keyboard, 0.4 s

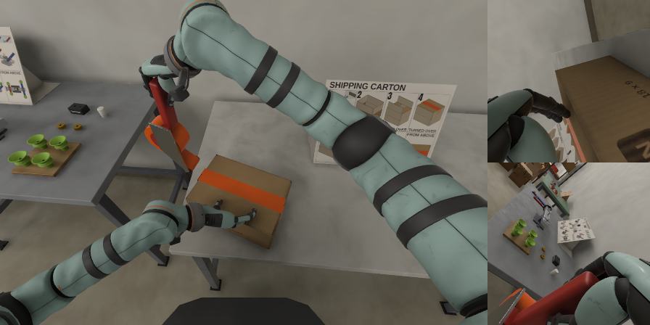R -175 252 392, -20 96 22, -88 -27 39, 16, tips 12 21 104, 17 48 106, 3 50 106. L -22 507 266, 36 56 74, -92 7 39, 81, tips 11 7 103, 18 -84 105, 3 -90 105. Base. Head 0 45. Camera 621, 0 77 64, 100 0 0

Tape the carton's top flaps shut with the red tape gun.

R> d8 f45 w1 k7 q1 l5 x15 L> x15 index 0 1 0
